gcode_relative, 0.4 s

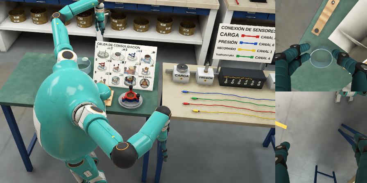R 297 -383 162, 0 0 -100, 0 100 0, 126, tips 0 -75 146, 12 74 147, -12 74 147. L 344 588 284, 0 0 -100, 4 -100 0, 44, tips 0 31 146, 12 -30 146, -12 -30 146. Base. Camera -185 -1083 1260, 34 67 -66, 91 -42 4

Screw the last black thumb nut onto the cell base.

T2 G91 G1 X2.4 Y20.4 Z-53.8 A0.3 B-0.1 C-1.8 S44.8
